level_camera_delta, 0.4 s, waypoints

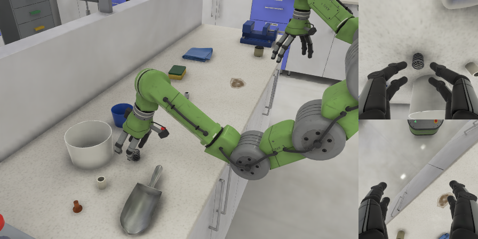R 458 456 1145, 0 100 0, -94 0 -33, 126, tips 18 -74 147, 18 74 147, -18 74 147, -18 -74 147. L -145 589 720, -32 94 15, -42 0 -91, 47, tips 18 31 147, 18 -31 147, -18 -31 147, -18 31 147. Camera 630, 0 56 83, 100 -1 0

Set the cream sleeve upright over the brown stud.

R500500500500500500500 L471461444499514499501t500500500i500500500m500501499r500499499
